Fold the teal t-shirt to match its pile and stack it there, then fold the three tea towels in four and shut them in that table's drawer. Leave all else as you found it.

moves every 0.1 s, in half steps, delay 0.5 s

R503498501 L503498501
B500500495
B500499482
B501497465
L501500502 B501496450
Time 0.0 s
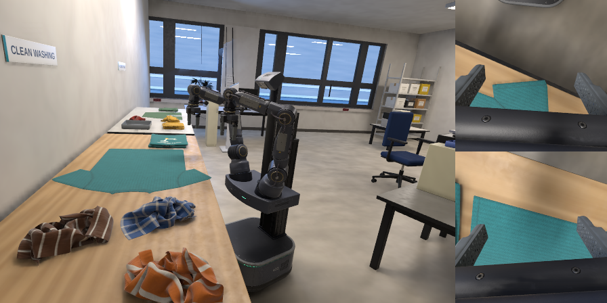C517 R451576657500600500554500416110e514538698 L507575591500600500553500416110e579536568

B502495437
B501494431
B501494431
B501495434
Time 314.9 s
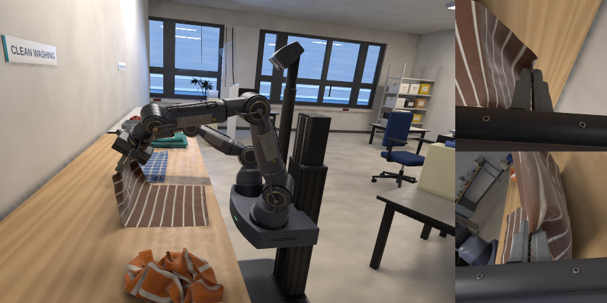C517 R406590522541525412427567485002e459562579 L416575446444580524417447483002e524517455

L499498503
hold
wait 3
L503498501
L504498500
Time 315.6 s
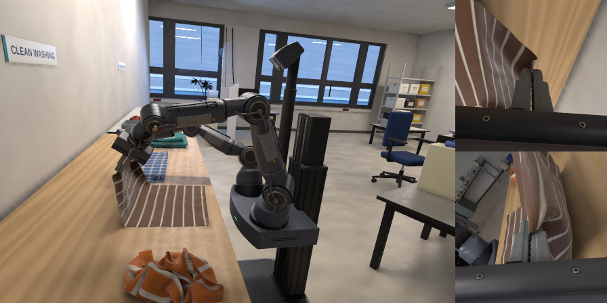C517 R406590522541525412427567485002e459562579 L416575446444580524417447483002e523518456

R513496501 L515496502501500497500
R524490501503498501500 L530496502498498494500
R538486504504498502500 L547496503498498489500
R551486505506496501500 L562498503498498485500
R562490508506496501500 L571500504499498484500
R565496509504496502500 L573500506499498487500e544484503
R566500510504496502500 L574506508499498487500
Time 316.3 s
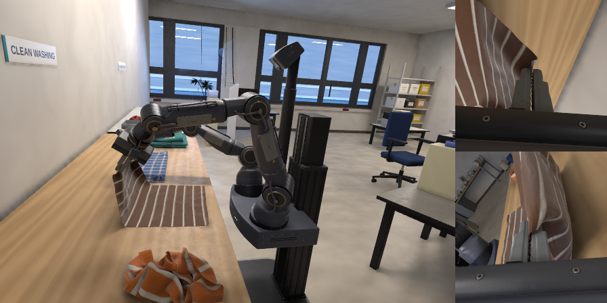C517 R407590522541525412427567485002e460561579 L417575446445580524416448483002e524517456

R564504511506496501500 L572510509498498485500
R564506511504496500500 L571512507499498484500
R563506510504494500500 L566510507500500486500
R563512510506494501500 L566516507500500486500
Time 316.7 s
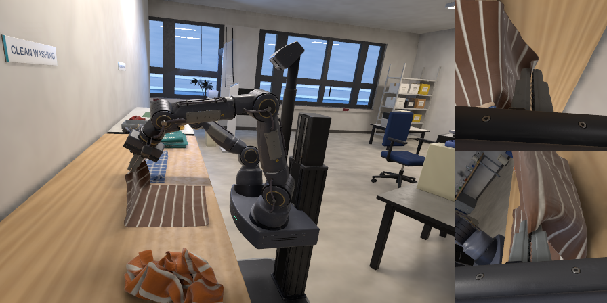C517 R416588523543528414427567486002e466550582 L428574447452585522413455483002e531514456

R562518508506494501500 L566524507500500486500
R561522506506496501500 L565532509499498484500
R560524505506496501500 L561536506498498485500
R556528507504494502500 L556538507499500487500
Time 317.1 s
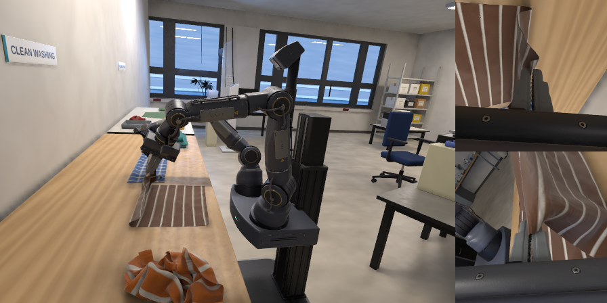C517 R431589526545531416427567485002e476537586 L444577449461590521408465481002e544512453

R553530509505494504500 L555540505499500487500
R550530508505496504500 L553544504500500486500
R549528507505496504500 L548546505499500487500
R549532507505494504500 L545552504499500487500
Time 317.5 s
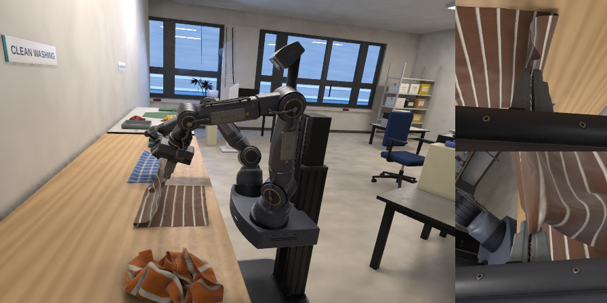C517 R442592527547534419427567485002e481533587 L456581450469593520406473481002e550512451

R546534506505494504500 L542554506500500488500
R538530504505496504500 L535544506499498491500
R525522503 L527530504498498494500
R513510501 L513514501500500496500
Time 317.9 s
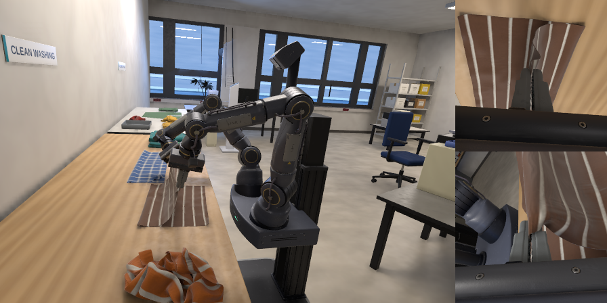C517 R454599528549537422426566485002e486529589 L468591452479596520403483481002e555512447

R506504501
L503500501
hold
hold
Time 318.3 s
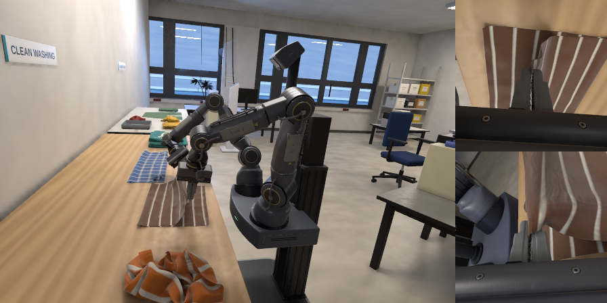C517 R462605529551541424425565485002e487528589 L475601453486597519402490480002e555512447

hold
hold
hold
hold
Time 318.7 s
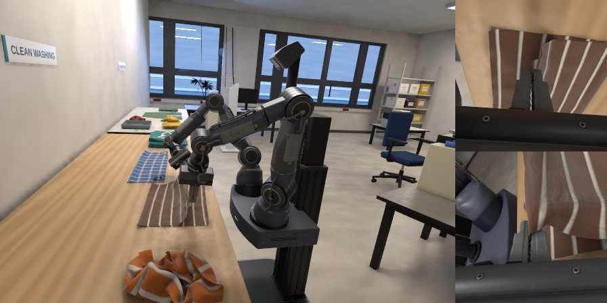C517 R463607530551542425425564485002e488528589 L477603453488597519402492480002e555512448

R509500504503496501500 L507506500
R516502506507494500500 L514514500499500498500
R523506509511492498500 L523522502498500497500
R525510510512490497500 L527526502497500495500
R526514512512488497500 L528530503498500494500
R526514512514488496500 L527532502498500494500
R524516511515488498500 L527534502497500495500
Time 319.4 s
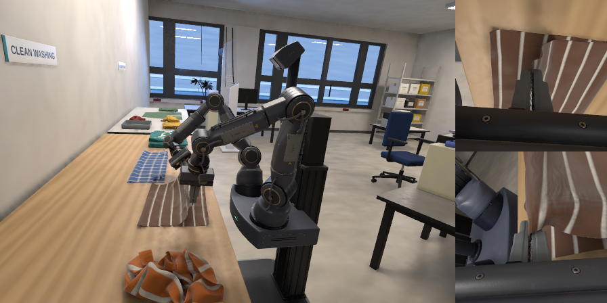C517 R464607530552543426425565485002e488528589 L477604453488598519402492480002e555512447

R521518510515488498500 L529536501495500496500
R518520510514486500500 L526536500494500494500
R514524507514486500500 L522536498493500493500e476496522
R507528507514486500500 L515538498491500494500
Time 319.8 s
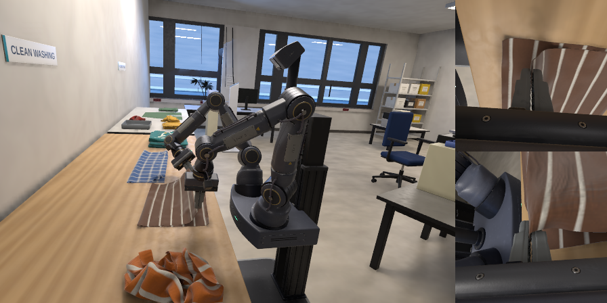C517 R470610532559548435428568485002e488527587 L483610454492598517402495481002e555512447

R500530504513486501500 L508536497491498496500
R493522504511490502500 L502528496493498497500
R493516504508494502500 L498518494494500499500
R495508503 L500508496
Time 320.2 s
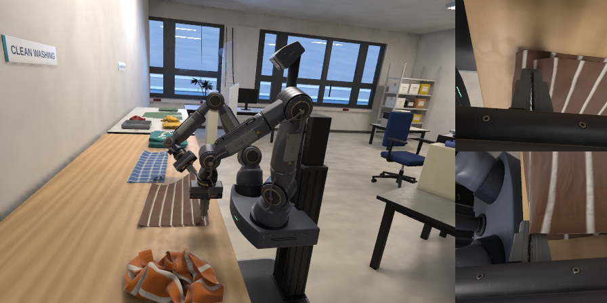C517 R473613534564553444430570486002e488527585 L487617454495599515402498481002e554512448

L502502496497500499500
hold
hold
R503496505500500500515 L505498497498500501514
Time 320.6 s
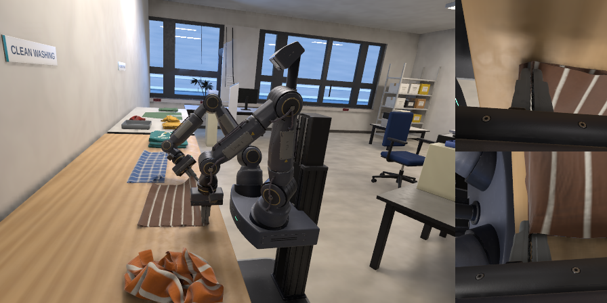C517 R473619534568557454431571486002e484529581 L489624454498599510402500480002e547512453

R505494504500500500516 L509498499498500501522
R506492506 L513498501
R504492507501498502518 L513496501499500498524
R506494517 L509490499
R508496528500500500500 L507480500500500500516
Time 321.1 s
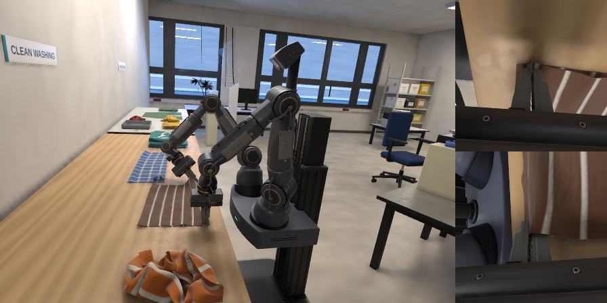C517 R473620534568558455431571486002e483529581 L489625454498600509402500480002e546512454

R507490545 L503464501500496500500
R505482556 L502448499500490500503
R502472556498496504500 L499438498499486498500
R504466547498492508500 L499436498499482498500
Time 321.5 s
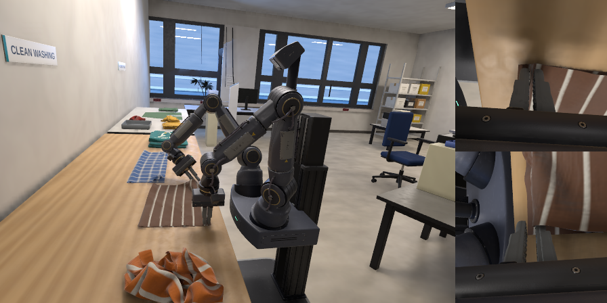C517 R473619535568558455431571486017e484529581 L490624454498600509402500480012e548511453

R502462525495484515505 L501440497499482498500
R500462504492478521504 L503450493499480498500
R498464489492474524500 L503458493499480498500
R499464484493474526500 L503460493499480498504
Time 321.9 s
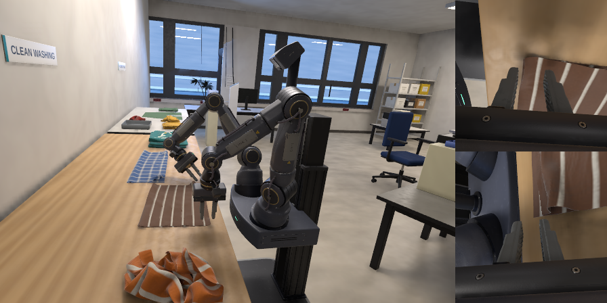C517 R474616544568558455430571486020e489526586 L491616454498600509403500476031e557513447

R499466479491474527500 L502462492499482498500
R499466477490474525500 L502468492499482498500
R498468475492474524503 L502470492499482498500
R499470472492474524505 L502472492497480499505
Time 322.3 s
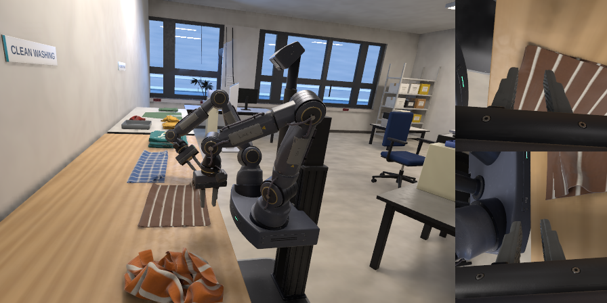C517 R474610549566563460426563477025e494523588 L491606453498600507406501465031e563514442

R499472472491474527500 L501474490497480499500
R501472471490476525504 L501476490499482498500
R501474471490476525500 L501478490499482498500
R501476468491474527500 L502478492499480498500
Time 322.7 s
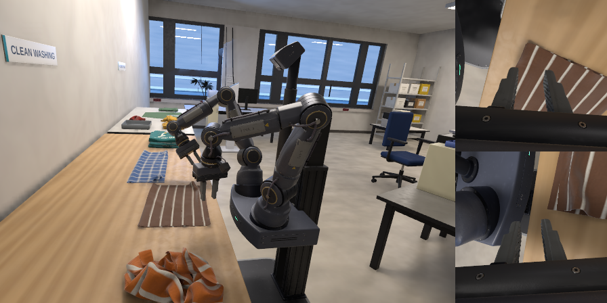C517 R474603545560573467422546459024e501519588 L491598451498600506412502452031e566516439

R501476471491474527500 L502480492499480498500
R502476473492474524500 L503482493499482498503
R504478476492472521500 L501482494497482499500
R505480478495470518505 L501482494497482499500
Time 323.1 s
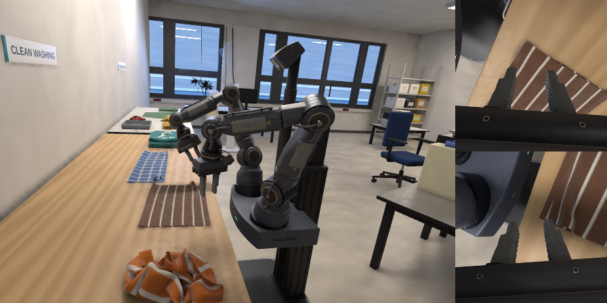C517 R473597539552581473424529442030e507517588 L491593449498600505420502441036e568517438

R505480475498466515500 L500482493499482498496
R504480476500466514503 L500484493499484498500
R505480475500464514500 L501484494500484500500
R508480479499464513500 L504482495498484501506
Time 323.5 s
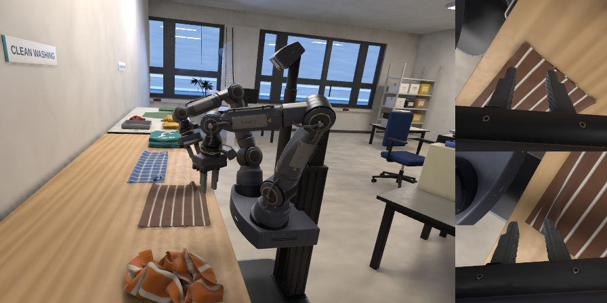C517 R473591532540589476434510425030e512515588 L491588447499600504430502429036e568517437

R507480477499466513500 L503482493498484501500
R504482476499466513500 L498484494499484498500
R505482475498464515500 L500486496499484498500
R507484477499466513500 L500486496500484500500
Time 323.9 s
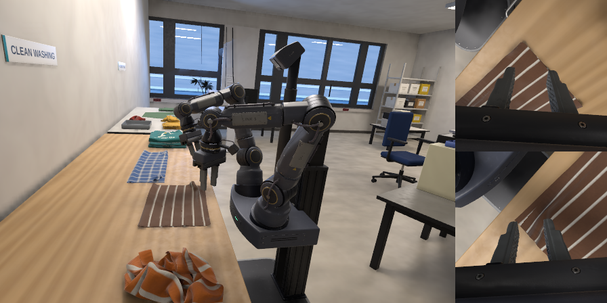C517 R474587527534593484453502412035e511515586 L491585446499600503439502421039e569517437

R505482475499466513500 L502484496500484500500
R505484475499466513505 L501486494500482500500
R505484475497466514500 L500488496497484499500
R505484475498466515500 L500488496497484499500
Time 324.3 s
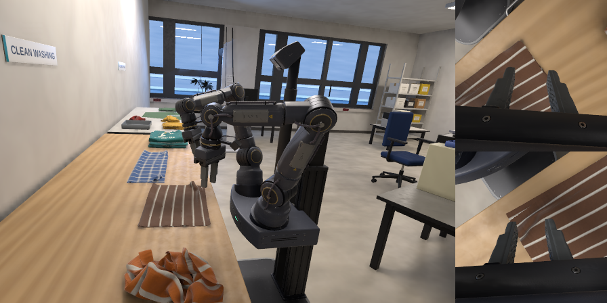C517 R475584523529595490474498403033e511515584 L491582445499600502448501415037e569517437

R504484473500464514500 L501488497500484500504
R505488475499466513500 L501488494500482500500
R507490474499466513500 L501490494500482500500
R507490477499466513500 L501492497497484499500
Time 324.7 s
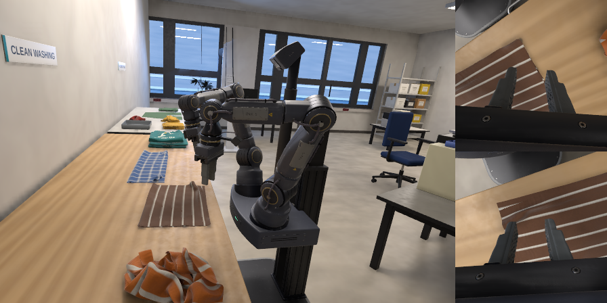C517 R476580517521598496502496400033e510514581 L490579443499600502460501408035e569517437

R508490476500466514500 L501494497497484499497
R507492477499468513503 L500494496500486500500
R506494480498472511500 L501494497500488500500
R503496486498480508500 L501496497500492500500
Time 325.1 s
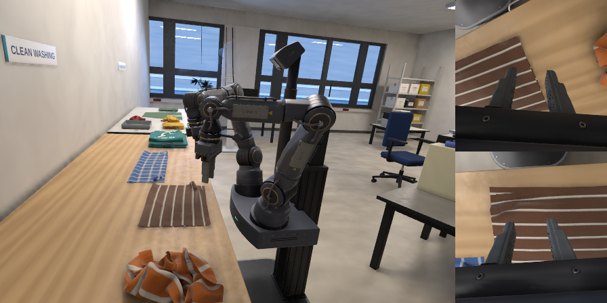C517 R476578512513599499525496403038e509514579 L490577442499600501470501405038e569517438

R502496496500492504495
L503498501500498500500
hold
R504500502498500501505
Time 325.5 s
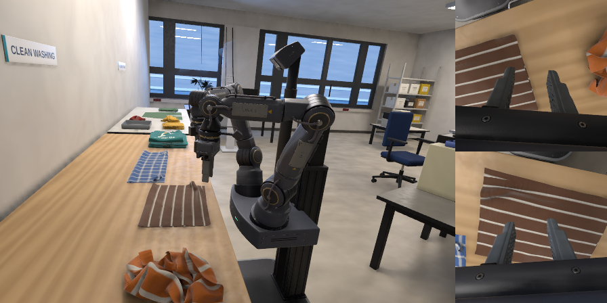C517 R477576507503600501547499412038e509514577 L490576441500600500481500402039e568516438

hold
hold
hold
hold
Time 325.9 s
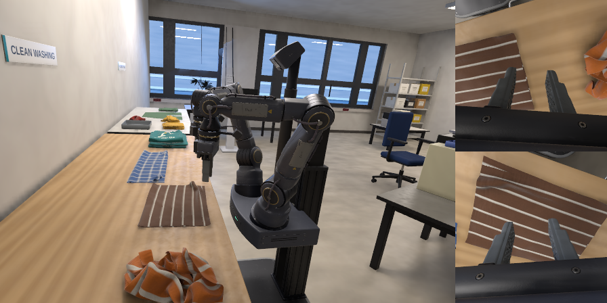C517 R478576505500600500555501416041e509514576 L490575440500600500485500401036e568516438

hold
R501498502
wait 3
B500502500
B500510500
B500521500
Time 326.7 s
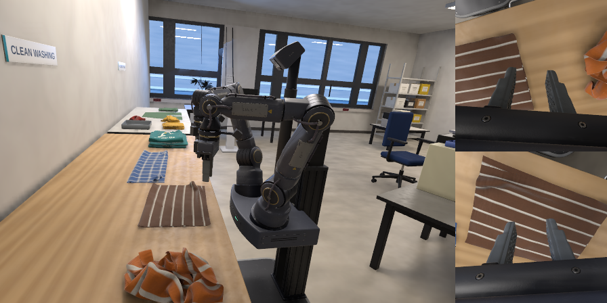C517 R478576505499600500555500416036e510514576 L490575441500600500485500401036e568516438

L502500496 B500533500
B499544500
R502500496502500499500 B499552500
B499559500
B499566500
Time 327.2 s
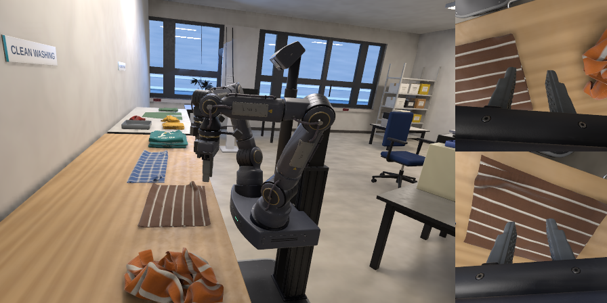C517 R478576503499600499555500416036e510514575 L490575439500600500485500401036e568516437

B499569500
B500571500
R503498501 B500570500
B499566500
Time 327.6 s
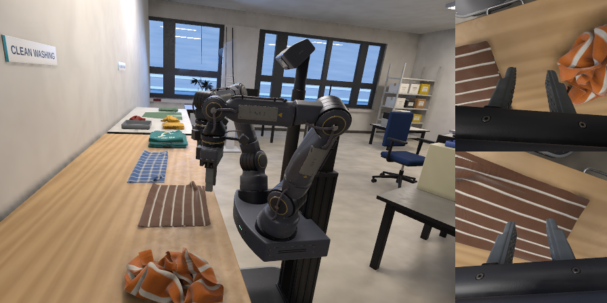C517 R482576484500600500555500416036e513514559 L494575420500600500485500401036e572516421

B499562500
B499555500
B500548500
B500537500
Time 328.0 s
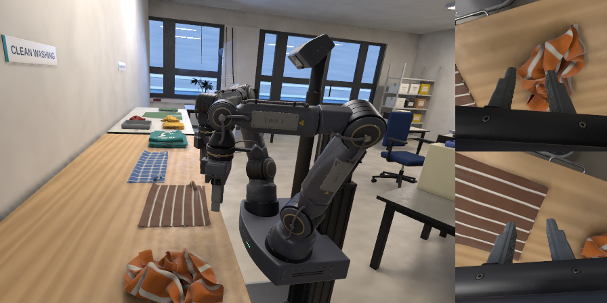C517 R488576456500600500555500416036e519514531 L500575392500600500485500401036e577516393

B500526500
B499514500
hold
hold
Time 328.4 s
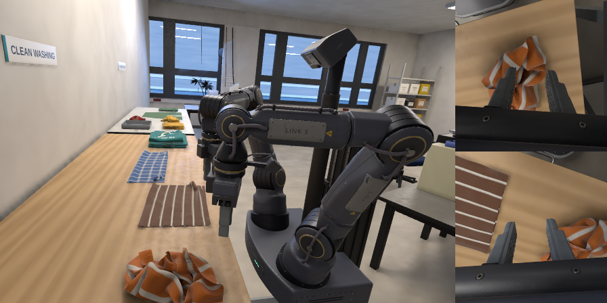C517 R493576430500600500555500416036e525514501 L505576365500600500485500401036e583516364

hold
hold
hold
hold
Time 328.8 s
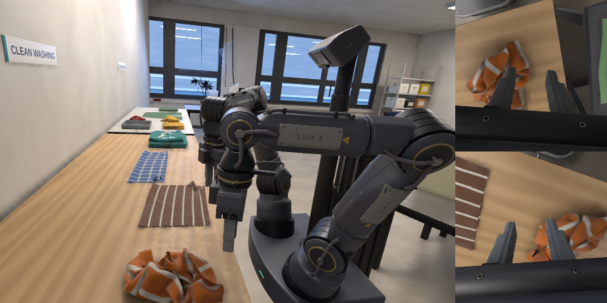C517 R495576423500600500555500416036e527514495 L507575358500600500485500401036e585516357

hold
R492508505494502499500
R478518510486506497503
R465528513477510493500
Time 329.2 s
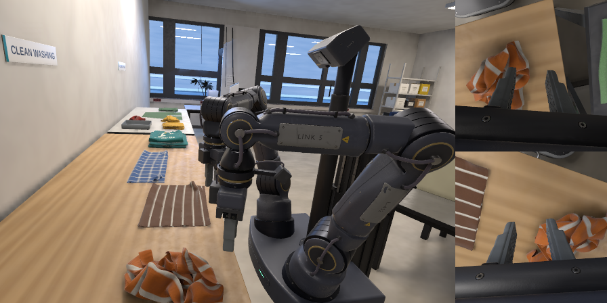C517 R495576423500600500555500416036e527514494 L507575359500600500485500401036e585516357

R459536514473510491500
R458540512470512491500
R460538509471512492497
R463538505471512492500
R465538501471510492493
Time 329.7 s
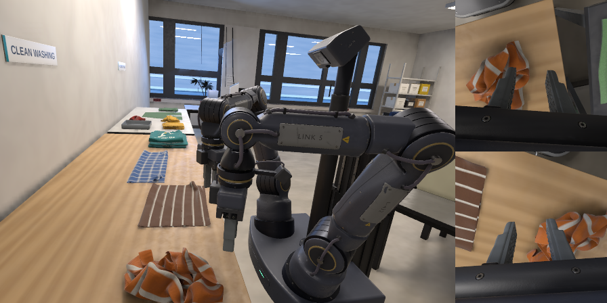C517 R493578424501600496553496416036e527514496 L507575359500600500485500401036e585516357

R465540497469512492500
R468540494469510492500
R469538492470506493500
R472538489469502496500
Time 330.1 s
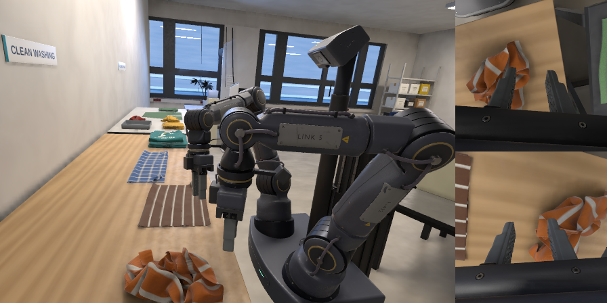C517 R484586426507597476545476414039e526515502 L507575359500600500485500401036e585516357

R475538483467500497500
R477538479467498497503
R480536472468496499500
R480538468468496499500
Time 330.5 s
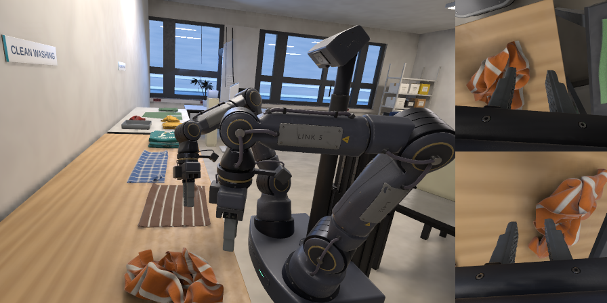C517 R476594425510589455537455419032e522517505 L507575359500600500485500401036e585516357

R480538465468496499496
R481538462468496499495
R488528470474498500500
R494520480481498500505
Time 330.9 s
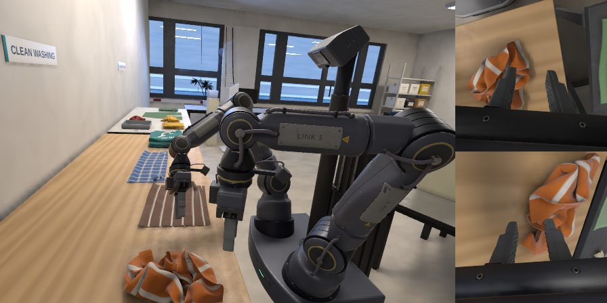C517 R470603421513574434535435433032e510525509 L507575359500600500485500401036e585516357

R499508491490500499500
R501502497
hold
hold
